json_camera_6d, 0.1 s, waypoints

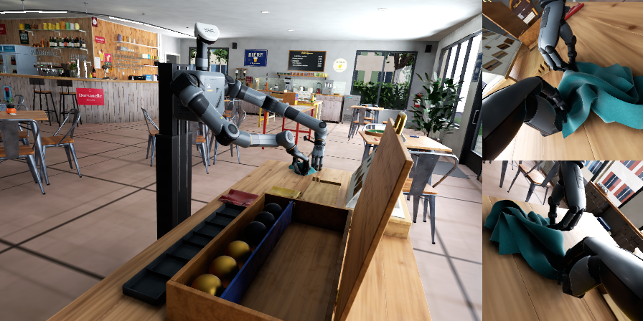R 321 65 1683, -5 96 26, 99 1 17, 0, tips 18 45 118, 25 58 122, 6 61 122, -14 63 121. L 426 44 1781, -5 96 27, 23 -25 94, 0, tips 18 -49 117, 25 -58 122, 6 -60 122, -14 -62 121. Base. Camera 495, 6 -96 -26
{"right": {"position": [0.321, 0.065, 1.683], "rotation": [-0.159, -0.265, 0.951, 0.986, 0.010, 0.168], "gripper": 0.000, "thumb": [0.018, 0.045, 0.118], "index": [0.025, 0.058, 0.122], "middle": [0.006, 0.061, 0.122], "ring": [-0.014, 0.063, 0.121]}, "left": {"position": [0.426, 0.044, 1.781], "rotation": [-0.972, -0.109, 0.207, 0.228, -0.247, 0.942], "gripper": 0.000, "thumb": [0.018, -0.049, 0.117], "index": [0.025, -0.058, 0.122], "middle": [0.006, -0.060, 0.122], "ring": [-0.014, -0.062, 0.121]}, "base": [0.000, 0.000, 0.000]}

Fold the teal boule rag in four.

{"right": {"position": [0.323, 0.068, 1.683], "rotation": [-0.164, -0.264, 0.950, 0.985, 0.012, 0.173], "gripper": 0.000, "thumb": [0.020, 0.059, 0.112], "index": [0.024, 0.045, 0.118], "middle": [0.006, 0.056, 0.121], "ring": [-0.014, 0.059, 0.120]}, "left": {"position": [0.427, 0.047, 1.782], "rotation": [-0.970, -0.111, 0.215, 0.237, -0.244, 0.940], "gripper": 0.001, "thumb": [0.020, -0.057, 0.113], "index": [0.024, -0.048, 0.118], "middle": [0.006, -0.056, 0.122], "ring": [-0.014, -0.058, 0.121]}, "base": [0.000, 0.000, 0.001]}
